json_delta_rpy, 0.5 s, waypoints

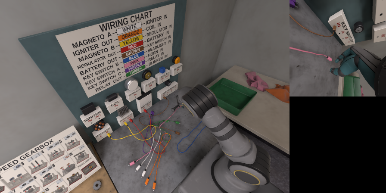R 485 -223 88, -18 -32 -93, 87 -49 0, 12, tips 13 22 105, 13 57 105, 5 36 62. Base. Camera 124 338 800, 60 -41 -69, -63 -77 -8

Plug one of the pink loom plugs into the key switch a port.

{"arm": {"position": {"x": 38.3, "y": 11.6, "z": -8.6}, "rotation": {"roll": -15.7, "pitch": 9.1, "yaw": 20.3}, "thumb": {"thumb_x": 0.6, "thumb_y": 0.1, "thumb_z": 0.2}, "index": {"index_x": -0.2, "index_y": -0.4, "index_z": 0.1}, "middle": {"middle_x": 0.0, "middle_y": 0.0, "middle_z": 0.1}}}
